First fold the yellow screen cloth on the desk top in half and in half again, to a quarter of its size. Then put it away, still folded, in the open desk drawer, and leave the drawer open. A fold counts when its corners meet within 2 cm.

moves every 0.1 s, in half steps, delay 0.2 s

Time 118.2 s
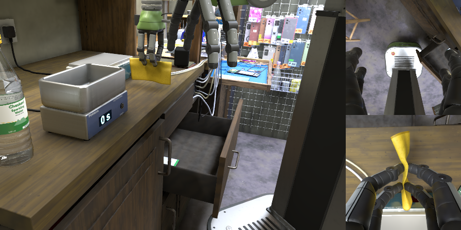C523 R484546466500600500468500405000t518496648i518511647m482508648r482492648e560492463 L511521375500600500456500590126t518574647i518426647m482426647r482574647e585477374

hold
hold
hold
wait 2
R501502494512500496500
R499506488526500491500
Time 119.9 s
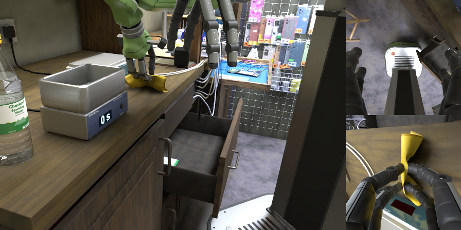C523 R479556454518585550473553420000t518496648i518511647m482507648r482492648e538488451 L511521375500600500456500590126t518574647i518426647m482426647r482574647e586477374

R490520463
R491512467
R497506480
hold
R503500500500500500500
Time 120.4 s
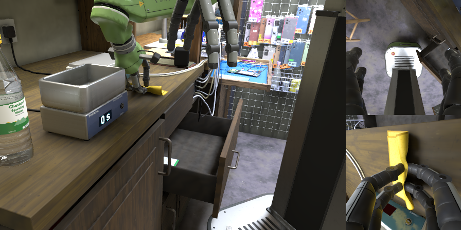C523 R476560445519583553473556422000t518496648i518511647m482507648r482492648e531485445 L511521375500600500456500590126t518574647i518426647m482426647r482574647e586477374

hold
hold
hold
hold
hold
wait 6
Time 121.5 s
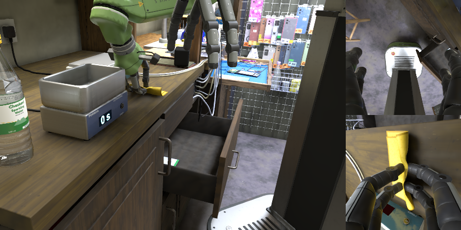C523 R477561445519583553473556422000t518496648i518511647m482507648r482492648e531485445 L511521375500600500456500590126t518574647i518426647m482426647r482574647e586477374

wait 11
R502498499t500513493i500481491m500480490r500520490
R500498497t500501497i500493496m500494495r500506495
R499498496t500488499i500505499m500508499r500492499
R499498496t500484499i500509500m500513499r500488499
R501498494t500485500i500512501m500515500r500486500
R501498494t500493500i500507500m500508500r500492500
Ri500502500
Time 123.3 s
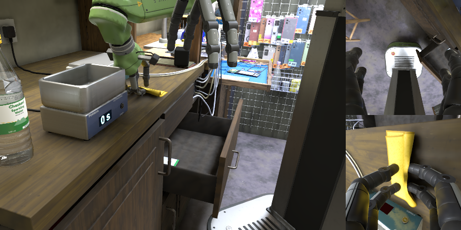C523 R476561444519583553473556422021t518481646i518518646m482518646r482483646e530485444 L511521375500600500456500590126t518574647i518426647m482426647r482574647e586477374

R499496496500498500500t500497500i500503500m500503500r500497500
R500484490493492498500t500493500i500507500m500507500r500493500
R498472487485484493500
R500464493475466489500i500505500
R502464499464448484500
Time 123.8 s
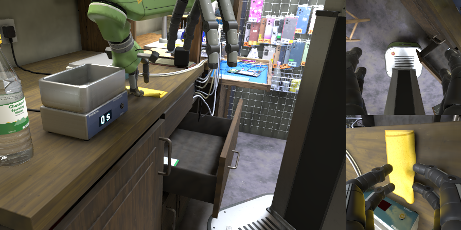C523 R475558442517585550479553417036t518473646i518526646m482526646r482474646e531485445 L511521375500600500456500590126t518574647i518426647m482426647r482574647e586477374

R504468505463438483500
R503474508464436484500
R503482508468434486500
R503486508469432488500
R503488508471430491500
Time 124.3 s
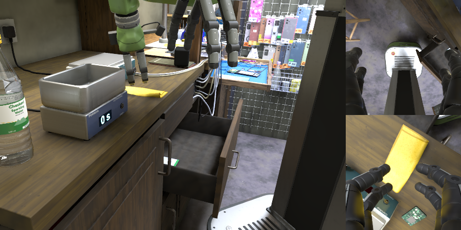C523 R475551442509596527535522409040t518472646i518528646m482528646r482473646e542488453 L511521375500600500456500590126t518574647i518426647m482426647r482574647e586477374

R503488508474428495500
R504490509476428498500
R504494509478430501500
R503496508482438503500
R504496505485452503500
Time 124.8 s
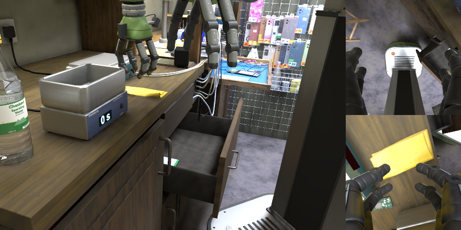C523 R475548443502600506585501447040t518472646i518528646m482528646r482472646e549489458 L511521375500600500456500590126t518574647i518426647m482426647r482574647e586477374

R502496503491472502500
hold
hold
hold
R506516505
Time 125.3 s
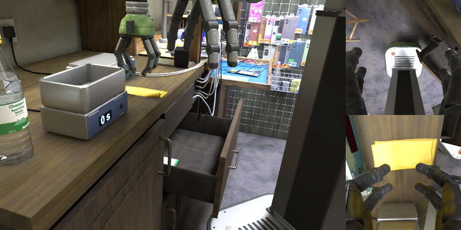C523 R476548444500600499595499468040t518472646i518528646m482528646r482472646e551489460 L511521375500600500456500590126t518574647i518426647m482426647r482574647e585477374

R511534512501500502500
R511550515
R508554511
R506548508
R505534504
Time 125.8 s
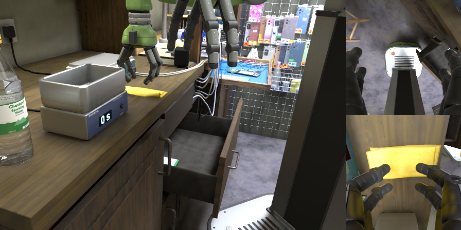C523 R477558446500600500595500468040t518472646i518528646m482528646r482472646e553490460 L511521375500600500456500590126t518574647i518426647m482426647r482574647e586477374

R503518500501500502500
hold
hold
hold
hold
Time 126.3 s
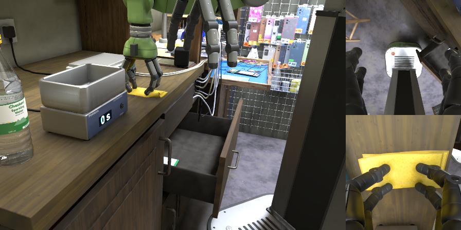C523 R477563447500600500595500468040t518472646i518528646m482528646r482472646e553491460 L511521375500600500456500590126t518574647i518426647m482426647r482574647e585477374

hold
R501502502
hold
R502502499
hold
R503502500
Rt500505500i500495500m500496500r500504500
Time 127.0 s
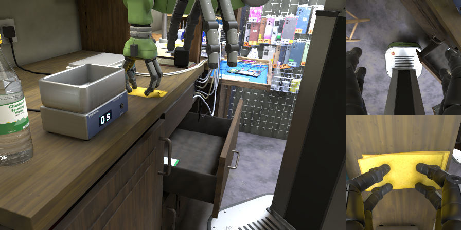C523 R477563447500600500595500468040t518472646i518528646m482528646r482473646e553491460 L511521375500600500456500590126t518574647i518426647m482426647r482574647e585477374

R503504500
hold
Rt500505500i500496500m500496500r500504500
Ri500496500r500504500
Rt500504500i500496500m500496500
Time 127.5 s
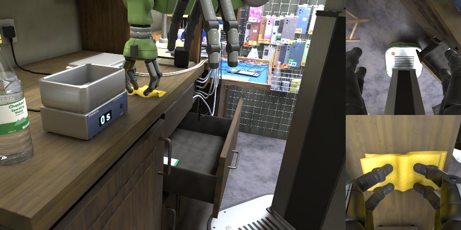C523 R477563447500600500595500468030t518477646i518523646m482524646r482476646e553491460 L511521375500600500456500590126t518574647i518426647m482426647r482574647e585477374

Rt500504501i500496501r500504501
Rt500504501i500496501m500497501r500504501
Rt500505500i500496500m500497501r500504500
Rt500506500i500495500m500496501r500505500
Rt500506500i500495500m500495500r500505500
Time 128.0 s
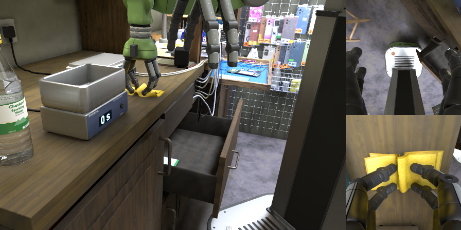C523 R477563447499600500595501468018t518484647i518518647m482520647r482482647e553491460 L511521375500600500456500590126t518574647i518426647m482426647r482574647e585477374

Rt500506500i500495500m500495500r500505500
Rt500506500i500495500m500495500r500505500
Rt500506500i500495500m500495500r500505500
Rt500506500i500495500m500495500r500505500
Rt500506499i500495500m500495500r500505500
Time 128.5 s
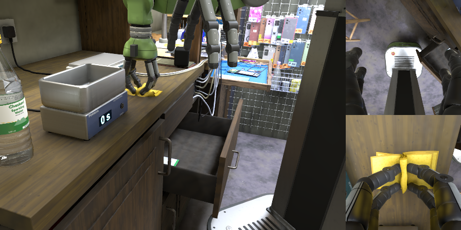C523 R477563447499600500595501468003t518493647i518511647m482513647r482489647e553491460 L511521375500600500456500590126t518574647i518426647m482426647r482574647e585477374

Rt500501499i500498499m500495500r500505500
Rm500494500r500506500
R506504501m500493499r500507499
Rt500504498i500495498m500495498r500505498
Rt500510496i500488495m500488494r500513493
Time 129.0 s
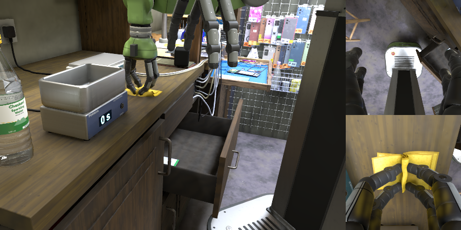C523 R477563447499600500595501468002t518493647i518511647m482510648r482492648e553491460 L511521375500600500456500590126t518574647i518426647m482426647r482574647e585477374

Rt500514493i500481491m500481489r500520489
R503504500t500516492i500478489m500478488r500522488
Ri500479490m500478489r500521489
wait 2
R502482503500506500500
R506462508500512500500
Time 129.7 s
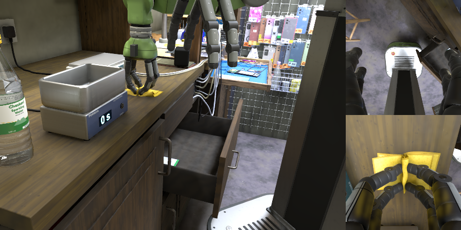C523 R477563447499600500595501468000t518494647i518511646m482509647r482493647e553491460 L511521375500600500456500590126t518574647i518426647m482426647r482574647e585477374

R509452516500530500500
R512452523502546499500
R511460525500556497500
R509472526499562498500
R509480526500564500500
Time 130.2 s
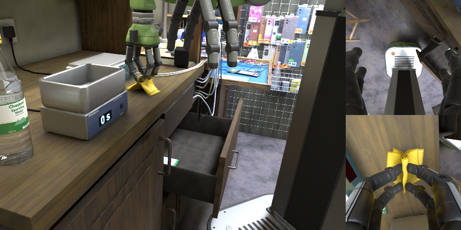C523 R479552451500600500580500440000t518495647i518511646m482510647r482493647e556490461 L511521375500600500456500590126t518574647i518426647m482426647r482574647e585477374

R509484523500564500500
R510488520502562499500
R509490518502562499500
R509490518500562500500
R509492518500562500500
